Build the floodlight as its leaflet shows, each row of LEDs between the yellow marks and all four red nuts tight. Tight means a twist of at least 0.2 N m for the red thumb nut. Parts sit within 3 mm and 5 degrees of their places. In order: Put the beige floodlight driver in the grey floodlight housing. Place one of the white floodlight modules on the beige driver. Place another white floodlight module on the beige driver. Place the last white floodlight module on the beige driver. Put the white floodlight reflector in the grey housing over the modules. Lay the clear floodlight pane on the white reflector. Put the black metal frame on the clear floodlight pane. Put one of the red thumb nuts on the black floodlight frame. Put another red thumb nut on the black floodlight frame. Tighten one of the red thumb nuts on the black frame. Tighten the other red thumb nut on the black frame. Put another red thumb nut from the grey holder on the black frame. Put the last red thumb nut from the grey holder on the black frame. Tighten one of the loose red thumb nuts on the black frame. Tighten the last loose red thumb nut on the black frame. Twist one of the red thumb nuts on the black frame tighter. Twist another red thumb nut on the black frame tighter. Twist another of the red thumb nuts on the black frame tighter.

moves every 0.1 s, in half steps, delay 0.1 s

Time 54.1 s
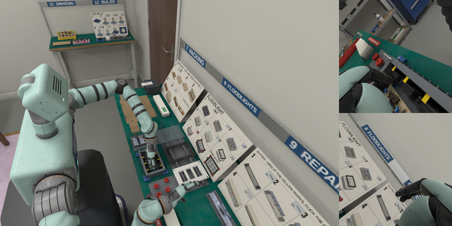C542 R527687340571564529552425540081t513490603i518589604m503590605e452676251 L480726402499600500477500597081t512511603i518412605m503409605e434649473

Lt500501500m500499500
Li500498499m500498499
Lt500503499i500497499m500498499
Lt500504498i500496498m500497498
Li500493496m500497498
Li500494497m500498499
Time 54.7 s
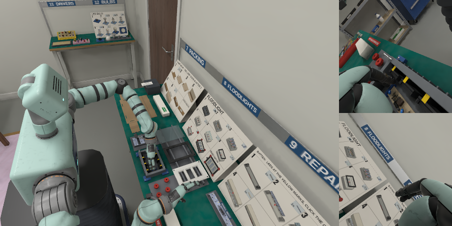C542 R527687340571564529552425540081t513490603i518589604m503590605e452676251 L480726402500600500477500597081t513515601i518411604m503406603e434649473

hold
hold
Lm500501500
hold
hold
